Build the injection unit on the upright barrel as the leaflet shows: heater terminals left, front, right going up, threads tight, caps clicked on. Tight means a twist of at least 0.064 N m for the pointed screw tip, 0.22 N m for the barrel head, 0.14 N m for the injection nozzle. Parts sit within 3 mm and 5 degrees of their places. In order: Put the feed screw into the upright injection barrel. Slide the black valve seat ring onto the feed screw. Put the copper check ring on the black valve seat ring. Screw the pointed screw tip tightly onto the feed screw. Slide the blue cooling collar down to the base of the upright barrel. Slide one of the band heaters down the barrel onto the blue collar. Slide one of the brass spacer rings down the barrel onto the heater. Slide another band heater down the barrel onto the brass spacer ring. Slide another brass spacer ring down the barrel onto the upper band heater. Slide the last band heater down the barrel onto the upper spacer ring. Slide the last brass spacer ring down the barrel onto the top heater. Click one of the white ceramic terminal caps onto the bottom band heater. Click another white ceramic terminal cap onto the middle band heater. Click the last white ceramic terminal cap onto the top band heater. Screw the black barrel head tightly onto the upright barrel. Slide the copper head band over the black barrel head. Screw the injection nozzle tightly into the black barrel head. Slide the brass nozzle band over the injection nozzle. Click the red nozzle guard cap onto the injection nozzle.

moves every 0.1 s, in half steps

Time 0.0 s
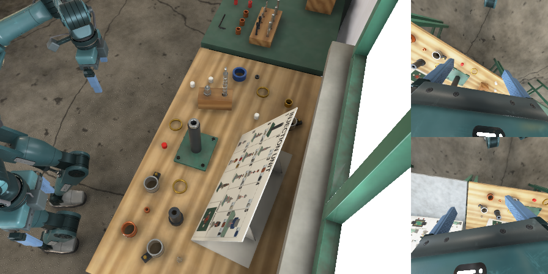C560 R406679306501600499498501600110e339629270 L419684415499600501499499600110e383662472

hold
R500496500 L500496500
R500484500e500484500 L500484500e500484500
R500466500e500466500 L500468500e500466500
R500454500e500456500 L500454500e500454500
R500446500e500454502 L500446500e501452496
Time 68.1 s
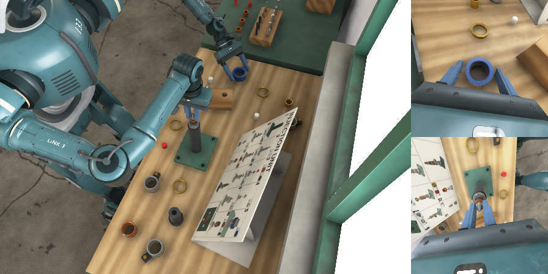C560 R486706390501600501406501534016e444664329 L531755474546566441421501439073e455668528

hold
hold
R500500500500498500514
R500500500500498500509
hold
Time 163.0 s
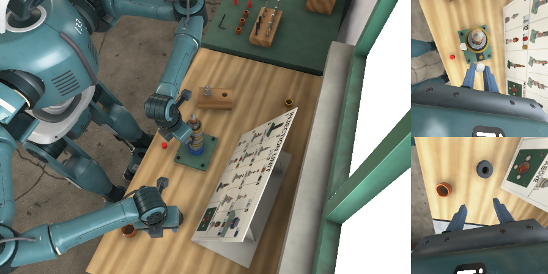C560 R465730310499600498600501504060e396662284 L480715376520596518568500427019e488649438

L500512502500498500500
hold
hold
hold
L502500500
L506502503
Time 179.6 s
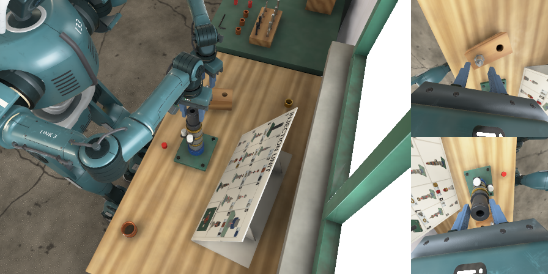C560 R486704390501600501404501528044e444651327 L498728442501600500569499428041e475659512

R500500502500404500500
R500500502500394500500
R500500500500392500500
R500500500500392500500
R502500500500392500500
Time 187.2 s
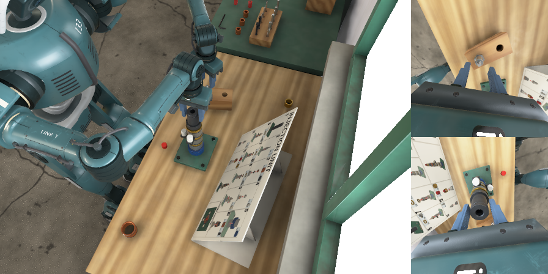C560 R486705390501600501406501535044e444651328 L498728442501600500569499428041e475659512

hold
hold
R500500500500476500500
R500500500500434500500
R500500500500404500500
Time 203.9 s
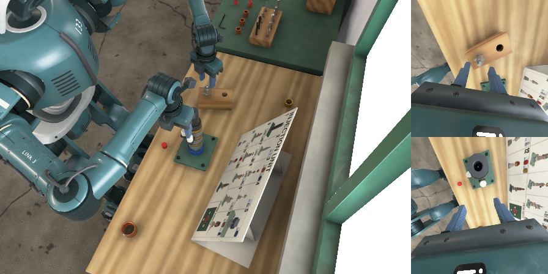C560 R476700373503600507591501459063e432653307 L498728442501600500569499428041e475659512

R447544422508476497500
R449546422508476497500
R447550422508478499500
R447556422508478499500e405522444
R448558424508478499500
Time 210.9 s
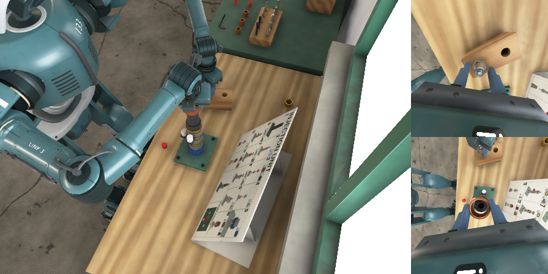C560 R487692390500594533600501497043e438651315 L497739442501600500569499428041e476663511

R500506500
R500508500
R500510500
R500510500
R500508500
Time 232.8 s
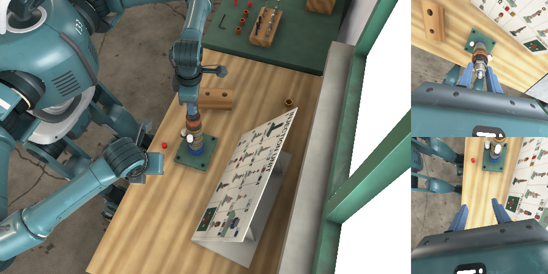C560 R460689339500594533600501497054e395654283 L486694389500600499498499400029e492647464

L498498502500392500500
L500500500500394500500
L500502500500394500500
L500500500500394500500
L500500500500410500500
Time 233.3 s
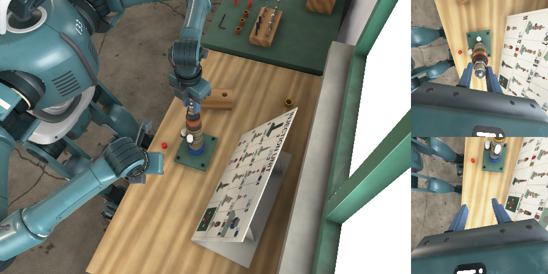C560 R460689339500594533600501497054e395654283 L487694389501600500582499443029e492645465

L500500500500450500500
hold
L500500500500498500500
hold
hold
L500500500500500500471
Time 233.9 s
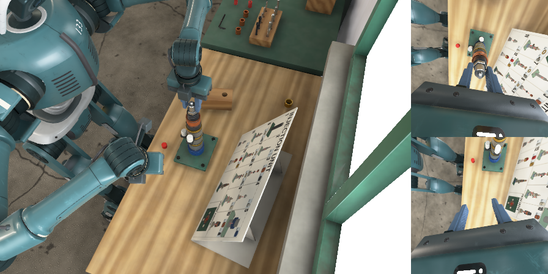C560 R460689339500594533600501497054e395654283 L487694389501600500593499463029e492645465

hold
hold
hold
L498500502500518500500
L498500500502556500500
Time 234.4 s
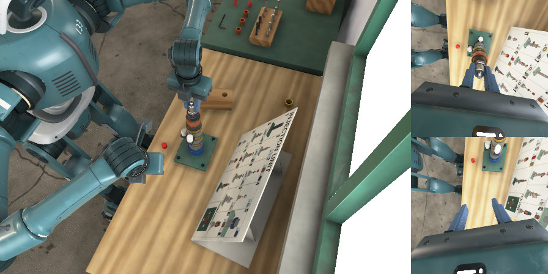C560 R460689339500594533600501497054e395654283 L487694389501600500589499454021e492645465

L498500500502592500500
L498500500500606500500
L498500502500608500500
L498500502500608500500
L498500502502608500500
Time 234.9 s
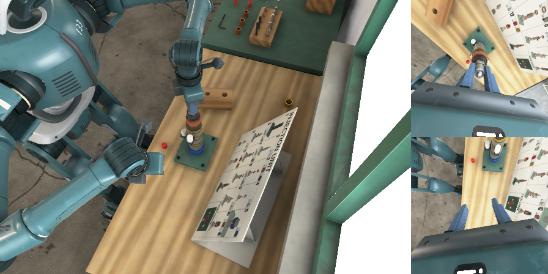C560 R460689339500594533600501497054e395654283 L487694389501600499514499401021e492647464

L498500502500608500500
L498500502500608500500
L498500502502608500500
L497500504500608500500
L497500504500610500500e500498500
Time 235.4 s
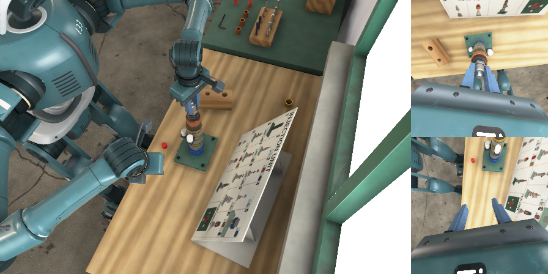C560 R460689339500594533600501497054e395654283 L486694389500600499427499432021e492649464

L497500504502610500500
L499500504500608500500
L499500504500606500500
L499500504500608500500
L501500504500608500500
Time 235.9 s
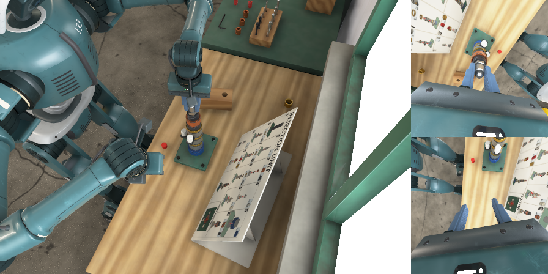C560 R460689339500594533600501497054e395653283 L486694389499600499403499523021e492650464

L501502504500608500500
L501502504500608498500
L503500505500608498500
L503500505500606500500
L504500503500608500500
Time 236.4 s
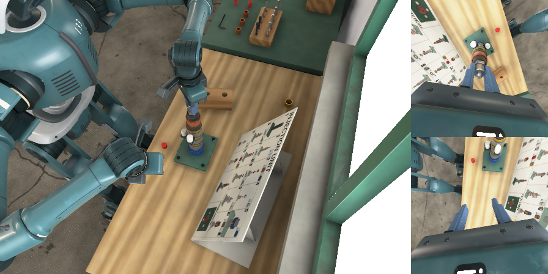C560 R460689339500594533600501497054e395653283 L486694390499600500464499593021e492651463

L504500503500610500500
L504502503500608500500
L504502501500608500500
L504502501500608500500
L504502501500608500500
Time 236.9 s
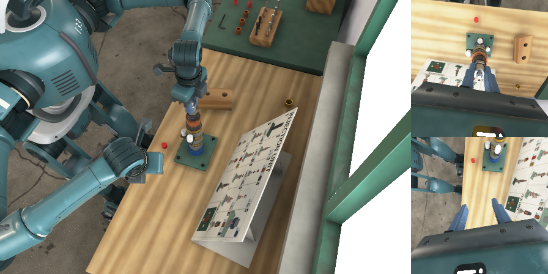C560 R460689339500594533600501497054e395653283 L487694390500600501549499587021e492652463

L504502501500608500500
L504502499500610500500
L502502498500610500500
L502502498500592500500
L502502498500552500500
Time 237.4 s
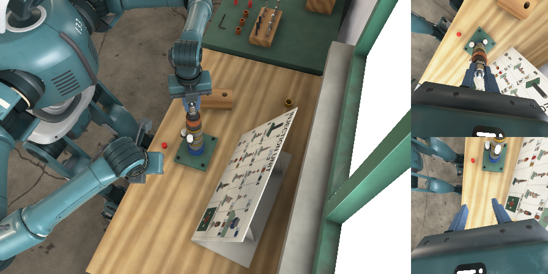C560 R460689339500594533600501497054e395653283 L487694390501600501600499507021e492653463

hold
hold
L500500500
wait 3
L500500498500500500515
L500500498500500500508
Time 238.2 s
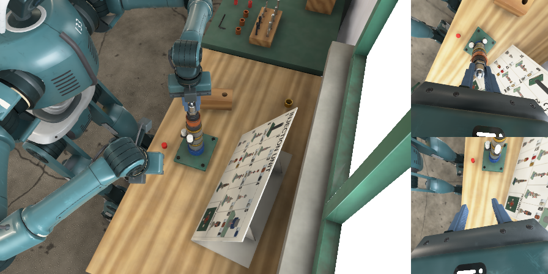C560 R460689339500594533600501497054e395653283 L487694389501600501600499505027e492653463

hold
hold
hold
L500500502500474500500
L500502500500432500500
L500502500500404500500
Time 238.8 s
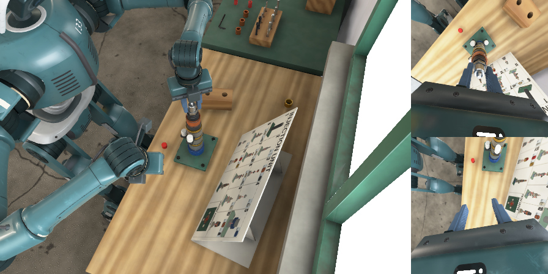C560 R460689339500594533600501497054e395653283 L487694389501600501593499536029e492653463

L500502500500396500500
L500500500500392500500
L500500500500392500500
L500498500500392500500
L500498502500394500500
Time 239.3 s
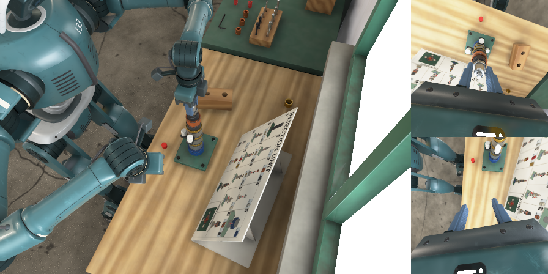C560 R460689339500594533600501497054e395653283 L487694390500600501523499597029e492653463

L500500502500392500500
L500500500500392500500
L500500500500394500500
L500500500500392500500
L500500502500392500500
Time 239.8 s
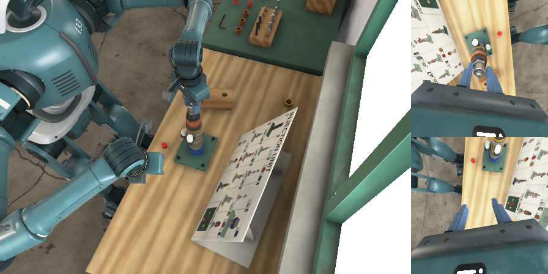C560 R460689339500594533600501497054e395653283 L486694390499600501431499573029e492653463

L500500500500394500500
L498500500500392498500
L498498500500394498500e500488502
L500498500500394500500
L502500500500392500500
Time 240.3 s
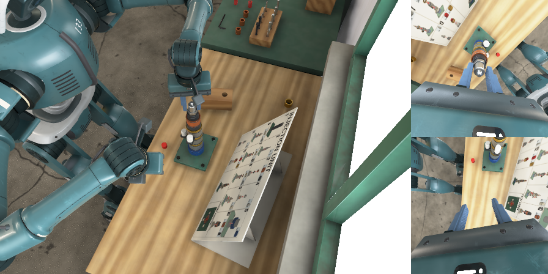C560 R460689339500594533600501497054e395653283 L486694390499600500400499494029e492651464

L500502500500392500500
L500500498500394500500
L500500498500394500500
L500500498500392500500
L500500500500392500500
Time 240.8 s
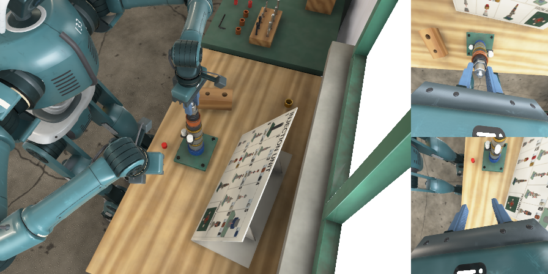C560 R460689339500594533600501497054e395653283 L486694389500600499459499409029e492650464

L500500500500392500500
L500500500500392500500
L500498500500394500500
L500498500500394500500
L500500500500392500500
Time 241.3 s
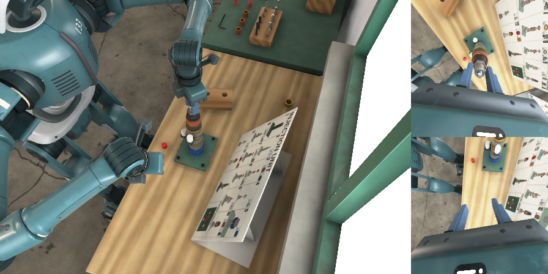C560 R460689339500594533600501497054e395653283 L487694389501600499545499411029e492650464

L500500500500394500500
L500500500500392500500
L500500500500418500500e500490502
L500500500500462500500
hold
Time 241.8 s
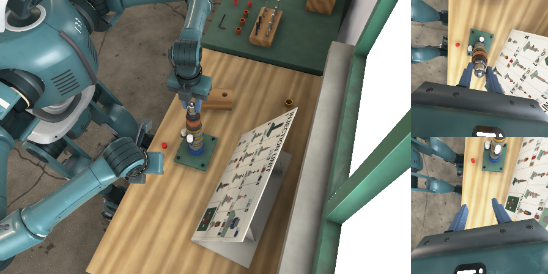C560 R460689339500594533600501497054e395653283 L487694389501600500594499465029e492648464

hold
L500500500500500500471
hold
hold
hold
hold
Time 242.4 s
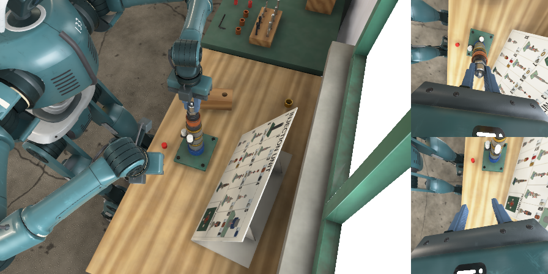C560 R460689339500594533600501497054e395653283 L487694389501600500594499466021e492648464

L500500500500526500500
L500500500500562500500
L500500500500588500500
L500500500500596500500
L500500500500594500500
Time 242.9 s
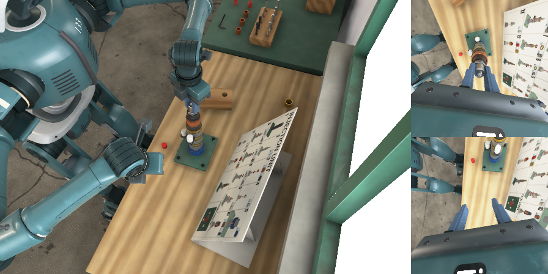C560 R460689339500594533600501497054e395653283 L487694389501600499568499427021e492649464

L500500500500596500500
L500500500500596500500
L500502502500596500500
L500502502500596500500
L500502502500596500500
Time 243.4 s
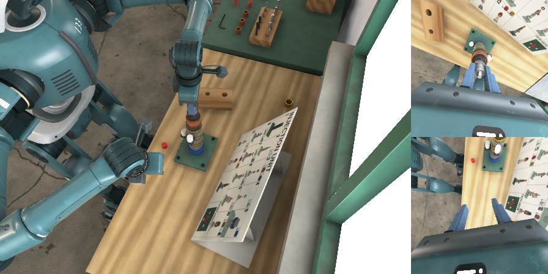C560 R460689339500594533600501497054e395653283 L486694389500600499479499402021e492650464

L500502502500596500500
L500502502500596500500
L500502502500592500500
L500502502500584500500
L500502500500566500500
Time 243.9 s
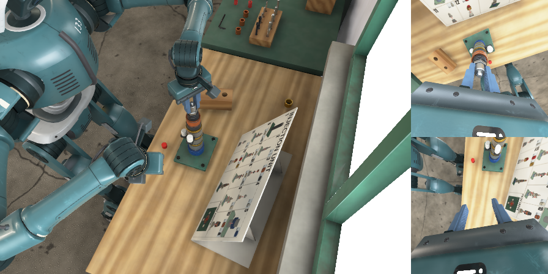C560 R460689339500594533600501497054e395653283 L486694389499600499414499449022e492651463

L500502500500538500500
L500502500500522500500
L500502500500518500500
L500502500500516500500
L500502500500516500500
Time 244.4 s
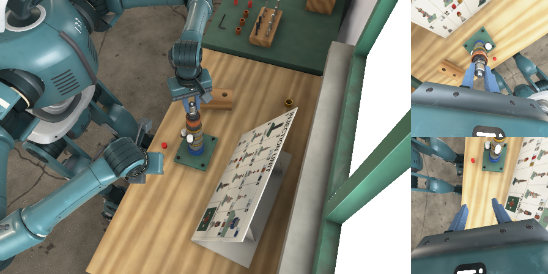C560 R460689339500594533600501497054e395653283 L486694389499600499404499471021e492651463

L500502500500512500500
L500502500500508500500
hold
hold
L500502500500500500528
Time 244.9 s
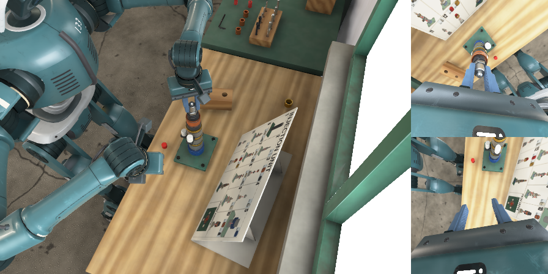C560 R460689339500594533600501497054e395653283 L486694389499600499403499476021e492651463

hold
hold
hold
hold
hold
L500498500
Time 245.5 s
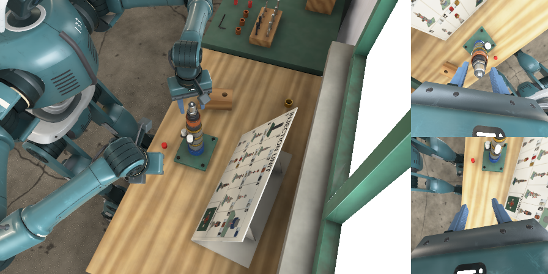C560 R460689339500594533600501497054e395653283 L486694389499600499403499476049e492652463

L500486502
L502470502
L502448500498498500500
L506434501496494499500e495450503
L526438514490484497500e493448531
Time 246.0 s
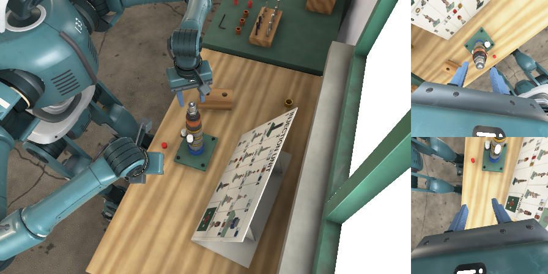C560 R460689339500594533600501497054e395653283 L486684390500600498403499475049e492645464

L550456531485474494500e492468553
L572488545483470493500
L584516548485470494500
L586538549485470494500
R500500500 L584548546485472492500
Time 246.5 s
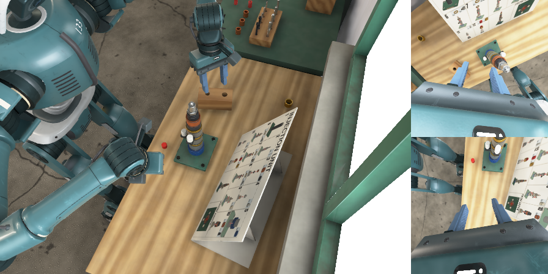C560 R460689339500594533600501497054e395653283 L505683400507599485413499451049e490645481

L580558546487476490500
L576564545489476490500
L574566545489476490500
L574566545489476490500
L574566545491478491500
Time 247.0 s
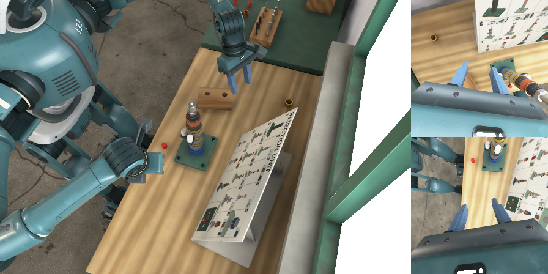C560 R460689339500594533600501497054e395653283 L526699412520595477426499433049e486655493

L574566547491478491500
L572566545492478489500
L573566543492478489500
L573568541492478489500
L569568538493478489500
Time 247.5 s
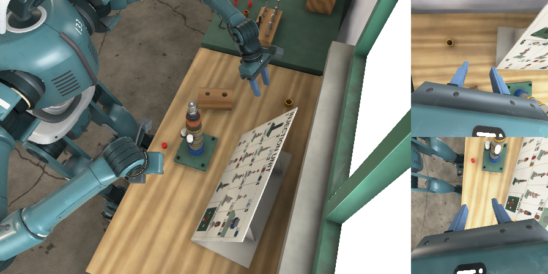C560 R460689339500594533600501497054e395653283 L544716423531592475440499420049e484663498

L569568538493478489500
L571568540494478487500
L573572543494478487500
L569572540494478487500
L560566535494478487500
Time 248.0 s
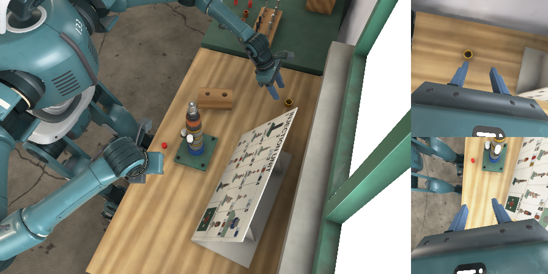C560 R460689339500594533600501497054e395653283 L564736435547586479458500409049e484672494

L549556527496480487500
L534540515497484490500
L523528505497488492500
L514516500497492493500
L506508499498494498500
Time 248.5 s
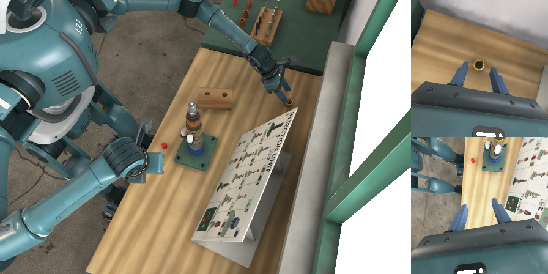C560 R460689339500594533600501497054e395653283 L573747439556581483471500404049e484678489

L502502498
hold
hold
L508514499
L514528498
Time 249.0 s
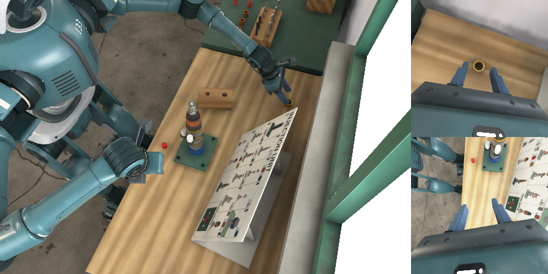C560 R460689339500594533600501497054e395653283 L574748439557581483472500404049e484679487

L515538496
L513536496
L508526497
L506512499500500498500
L502506498
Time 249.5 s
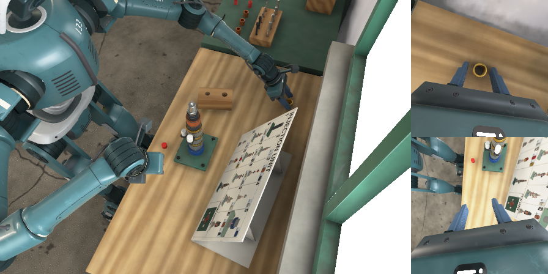C560 R460689339500594533600501497054e395653283 L577755438557581483472500404049e485683480

hold
L500500500
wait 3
L500500500500500500460
L500500500500500500460
L500500500500500500460
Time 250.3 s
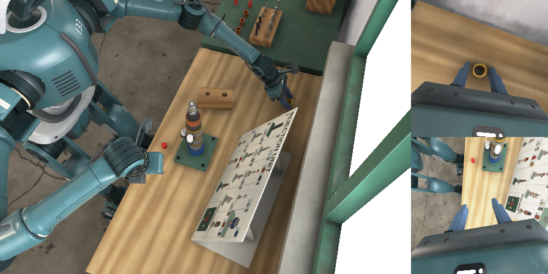C560 R460689339500594533600501497054e395653283 L577756438557581483472500404038e485683480

L500500500500500500461
hold
hold
L500492500500502500500
L498480498500504500500
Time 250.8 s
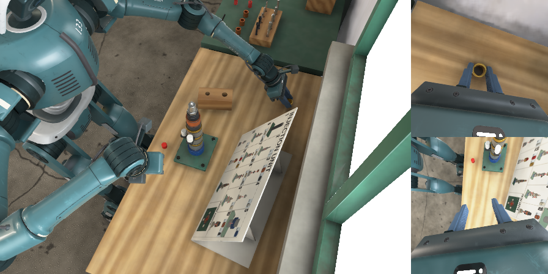C560 R460689339500594533600501497054e395653283 L577755438557581483472500404029e485683480

L491460493500510500500
L476442482500518500500
L461428474500524500500
L444418466500526502500
L433416458500526502500
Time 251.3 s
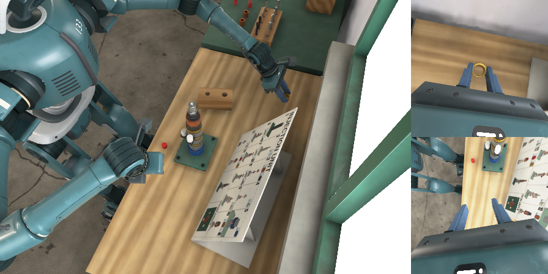C560 R460689339500594533600501497054e395653283 L569740433554580474457500410029e483675492

L428418451500526500500
L424422451500526500500e491462537
L424428455500526502500
L421432456500526502500
L421432456500524502500
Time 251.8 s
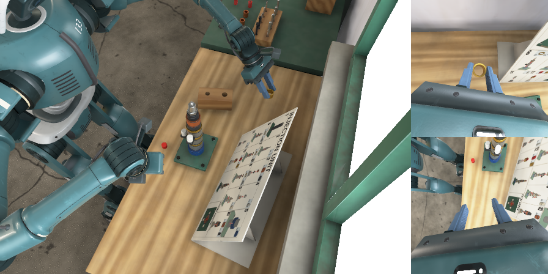C560 R460689339500594533600501497054e395653283 L549719421546580463437500422029e481666502

L420430454500524502500
L418428454500526500500
L418432454500526500500
L424438455500526502500
L420438452500526502500
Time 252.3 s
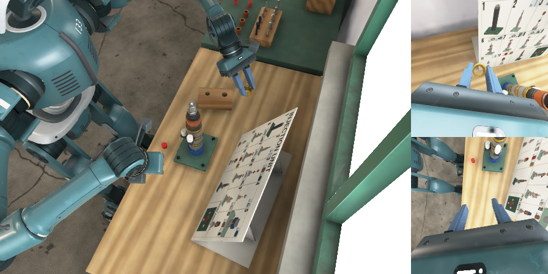C560 R460689339500594533600501497054e395653283 L528701410537581453421500438029e480661505

L416436450500526500500e510472487
L412436449500528500500
L414442451500528502500
L412448451500530502500
L410450449500532500500
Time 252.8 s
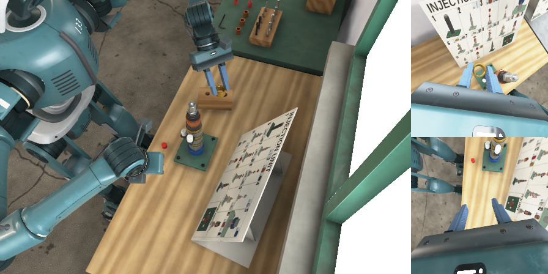C560 R460689339500594533600501497054e395653283 L507687398525581446409500458029e483655500

L416462454500532500500
L423480461500532500500
L441500473500526502500
L464516485500520502500
L485522494500512500500
